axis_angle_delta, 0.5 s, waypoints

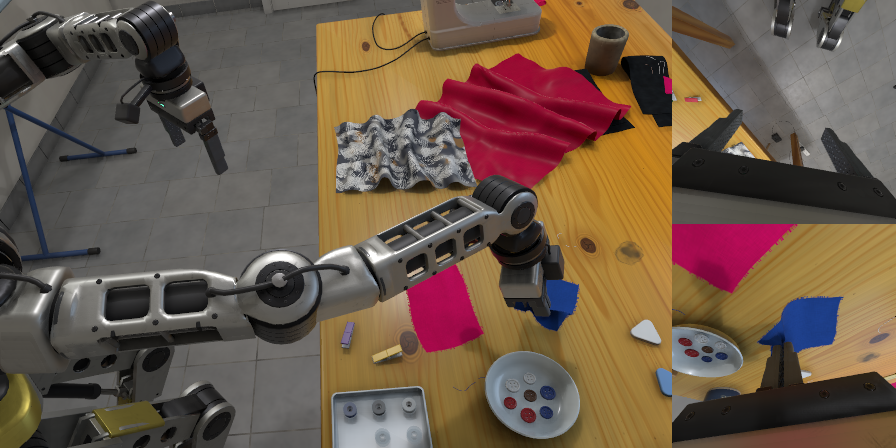R 574 -592 45, 15 -34 -93, 91 41 0, 3. L 400 -53 192, 0 0 -100, 0 100 0, 110. Camera 134 -697 693, 43 52 -74, 68 -72 -12

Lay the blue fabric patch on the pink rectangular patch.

right position: 1.0 2.2 9.9; rotation: 0.58 0.79 0.19 0.2; gripper: 0.5
left position: 0.0 0.0 0.0
